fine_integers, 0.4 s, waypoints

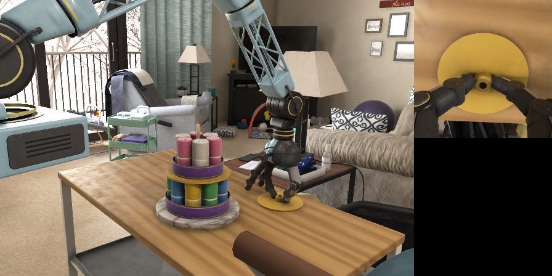R 756 -224 29, 0 0 -100, 18 98 0, 23, tips 0 -24 176, 30 106 171, 0 22 178, -30 105 171. Camera -226 -736 473, 75 61 -24, 64 -77 1
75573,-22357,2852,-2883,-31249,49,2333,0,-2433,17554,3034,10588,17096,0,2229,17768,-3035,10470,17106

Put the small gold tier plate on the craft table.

75561,-22357,2823,-2974,-31378,-19,3762,0,-3375,17572,3034,11061,16775,0,2993,17793,-3034,11034,16757
